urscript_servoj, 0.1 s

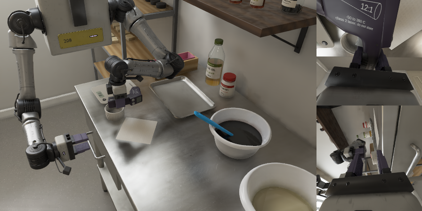R joints 20 12 -4 77 -79 90 -173, 522 -139 44, 0 100 -3, 0 -3 -100, 38. L joints 53 23 -65 116 62 -111 161, 411 52 103, 0 0 -100, 99 -16 1, 33. Torso joints 417. Base. Camera 1327 -242 790, -71 38 -60, 46 89 1
servoj([0.3522, 0.2075, -0.0615, 1.3456, -1.3853, 1.5639, -3.0230]) # right
rq_move(151) # right
servoj([0.9239, 0.3938, -1.1278, 2.0298, 1.0742, -1.9408, 2.8135]) # left
rq_move(166) # left
set_torso([0.417])
set_base([0.000, 0.000, 0.0000])

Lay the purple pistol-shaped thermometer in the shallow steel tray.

servoj([0.3564, 0.2089, -0.0582, 1.3686, -1.3848, 1.5632, -2.9958]) # right
servoj([0.9582, 0.3813, -1.0982, 2.0460, 1.1255, -1.9881, 2.8400]) # left
rq_move(255) # left
set_torso([0.392])
